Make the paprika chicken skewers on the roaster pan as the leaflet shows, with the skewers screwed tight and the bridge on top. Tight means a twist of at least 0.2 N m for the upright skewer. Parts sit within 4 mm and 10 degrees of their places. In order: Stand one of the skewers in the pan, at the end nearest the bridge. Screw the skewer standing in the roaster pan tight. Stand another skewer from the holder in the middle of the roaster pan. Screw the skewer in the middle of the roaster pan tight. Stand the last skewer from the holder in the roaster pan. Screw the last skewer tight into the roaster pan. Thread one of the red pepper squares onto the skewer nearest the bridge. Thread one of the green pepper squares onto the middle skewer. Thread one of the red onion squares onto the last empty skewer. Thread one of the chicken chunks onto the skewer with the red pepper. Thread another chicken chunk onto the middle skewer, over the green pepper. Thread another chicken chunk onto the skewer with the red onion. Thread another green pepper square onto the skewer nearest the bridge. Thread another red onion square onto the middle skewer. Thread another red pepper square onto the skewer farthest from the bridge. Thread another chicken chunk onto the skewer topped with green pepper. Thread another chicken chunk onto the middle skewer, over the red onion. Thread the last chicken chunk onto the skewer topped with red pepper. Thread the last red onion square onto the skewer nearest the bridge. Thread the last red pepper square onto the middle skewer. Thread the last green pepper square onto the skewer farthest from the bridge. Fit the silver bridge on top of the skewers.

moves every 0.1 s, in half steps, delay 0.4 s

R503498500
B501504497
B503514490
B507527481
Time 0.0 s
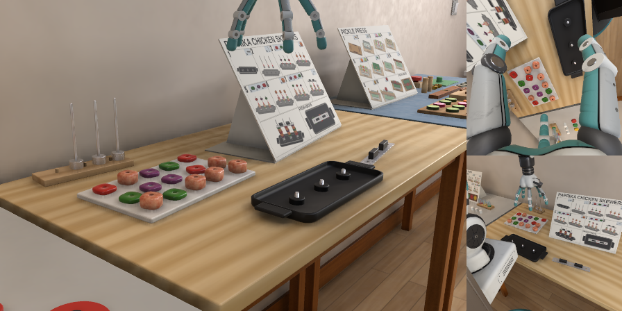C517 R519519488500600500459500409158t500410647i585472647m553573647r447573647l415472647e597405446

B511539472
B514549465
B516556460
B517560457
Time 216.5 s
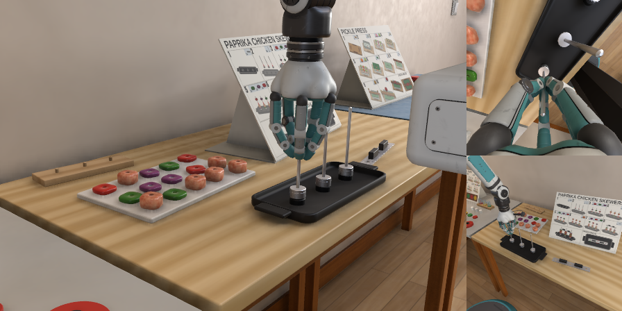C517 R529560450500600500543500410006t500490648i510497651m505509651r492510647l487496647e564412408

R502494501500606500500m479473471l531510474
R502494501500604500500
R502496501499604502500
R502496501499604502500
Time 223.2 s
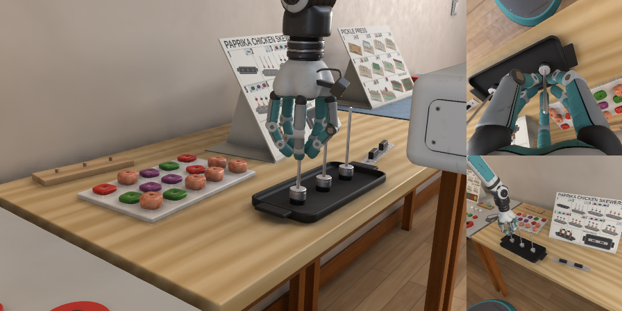C517 R529560450500600500409499541024t500480647i519494647m511516647r488516647l481494647e564411408

R503498499500396500500
R503500499500396500500
R502500501502396501500
R502498501502396501500
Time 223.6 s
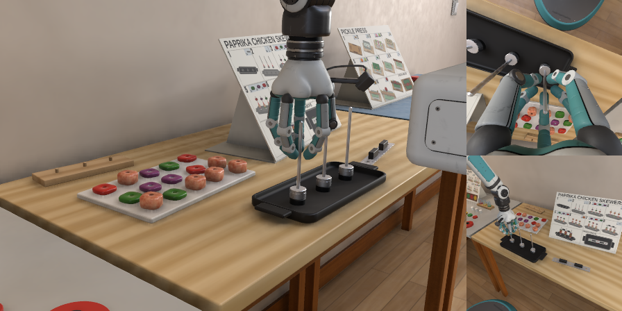C517 R529560450500600500406500465024t500480647i519494647m511516647r488516647l481494647e564411408

R503498499500396500500
R503498499500396500500
R503498499500396500500
R503498499500412500500t500503500i497501500m498497500r502497500l503501500
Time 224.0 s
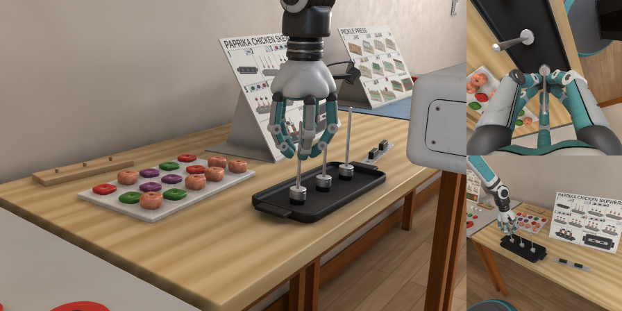C517 R529560450500600500458500409024t500480647i519494647m511516647r488516647l481494647e564412408

R502500501500452500500t500507500i494502500m497495500r503495500l505502500
Rt500505500i495501500r503495500
R504498500502498501500t500505500i495502500m497495500r504495500l505502500
R503498499t500505500i495502500m497495500r504495500l506502500
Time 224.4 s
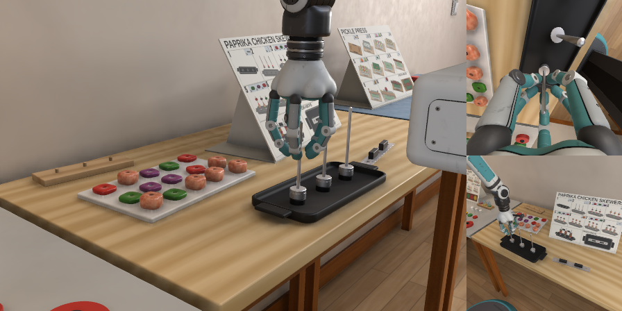C517 R529560450500600500532500405024t500480647i519494647m511516647r488516647l481494647e564412408

R503498499t500502499i497501498m498497498r503497498l503501498
Rt500508495i488504493m493490493r507490493l511503493
Rt500502499i497501499m499498499r501498499l502501499
Rt500505498i492502497m495493497r506493496l508502497
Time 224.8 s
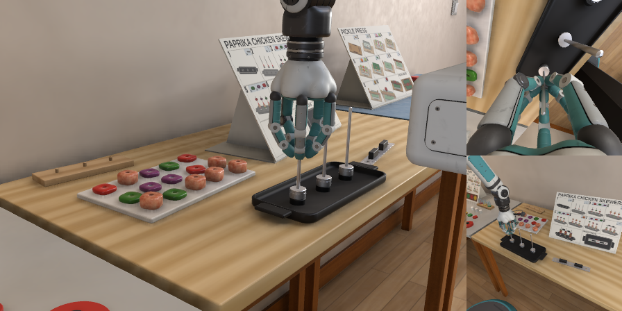C517 R529560450500600500545500410012t500486647i514496647m508511647r492511647l486496647e564412408

Rt500512494i482506489m490485489r512484488l518506489
R502500501t500521486i472509477m483475477r519475476l528509478
R504500501t500521485i473509476m483475475r519474474l529510475
R504498501500518500500t500517487i477508481m484478479r517476477l526509478
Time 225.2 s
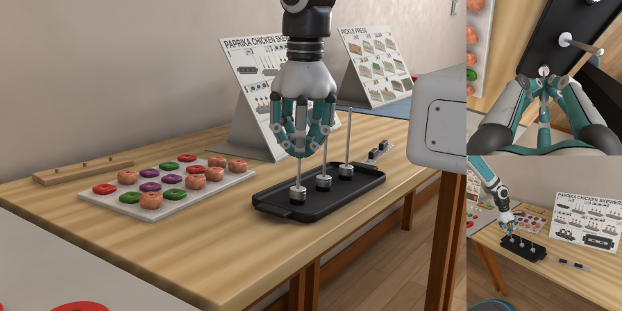C517 R529560450500600501544501410005t500489646i511497646m506509646r494508646l490497646e564412408

R504498501500558500500t500519486i475508479m483477476r518474474l529510475
R502498501499592502500
R504498501499604502500m482477476
R504498501500606500500
